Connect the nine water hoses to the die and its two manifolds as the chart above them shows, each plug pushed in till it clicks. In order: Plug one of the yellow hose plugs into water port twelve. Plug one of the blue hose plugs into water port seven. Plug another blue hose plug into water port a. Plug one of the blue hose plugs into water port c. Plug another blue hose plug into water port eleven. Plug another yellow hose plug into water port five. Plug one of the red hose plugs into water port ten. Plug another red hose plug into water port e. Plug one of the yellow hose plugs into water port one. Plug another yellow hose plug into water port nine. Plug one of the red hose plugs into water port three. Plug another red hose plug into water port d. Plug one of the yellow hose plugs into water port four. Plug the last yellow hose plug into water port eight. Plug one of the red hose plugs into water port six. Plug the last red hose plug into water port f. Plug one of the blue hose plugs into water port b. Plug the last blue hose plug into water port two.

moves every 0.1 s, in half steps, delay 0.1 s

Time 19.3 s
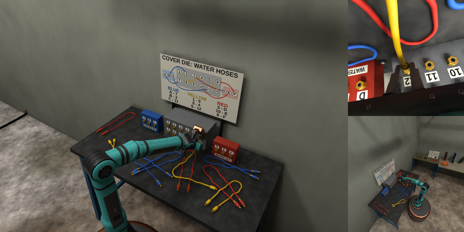C535 R538790576539571559416501555016

hold
R496496495
R495492494
R491476489
R484458481500496500500
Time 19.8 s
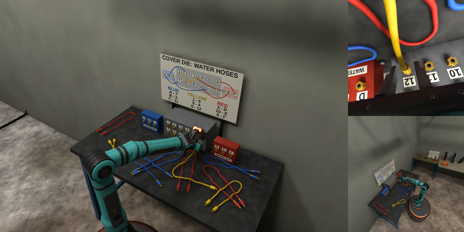C535 R538790576539570560416501555035

R462448471497478501500
R439452465496458502500
R423470467493440503500
R416486471493432503484
R413500474491426503500
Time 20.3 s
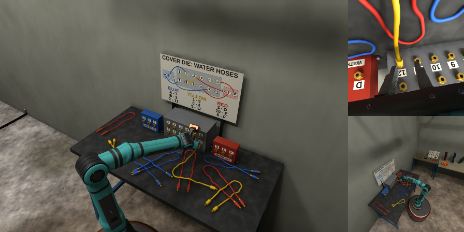C535 R529782571527572564407501538035

R412506476491424503500
R410508475489424502500
R410508472490424500500
R409508469490424500500
R411508468489424498500
